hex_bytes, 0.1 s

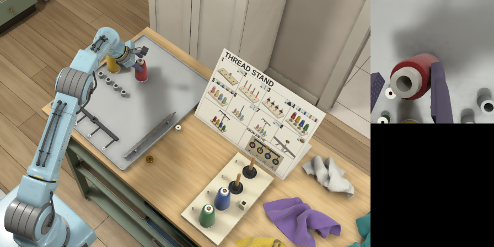R -147 1374 1133, 59 81 4, 7 0 -100, 58. Base. Camera 1464, 2 84 54, 100 -2 0

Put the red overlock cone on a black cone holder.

800800800800800800BE3800800800
